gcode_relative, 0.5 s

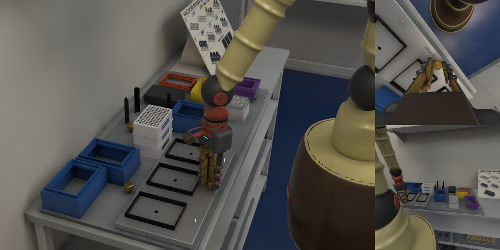R 440 102 926, 0 0 -100, -63 77 0, 26. Base. Camera 443 1133 1752, 5 -84 -53, -100 -8 3

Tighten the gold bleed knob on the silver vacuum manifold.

G91 G1 X0.3 Y-0.6 Z0.0 A0.5 B0.0 C-8.1 S39.2
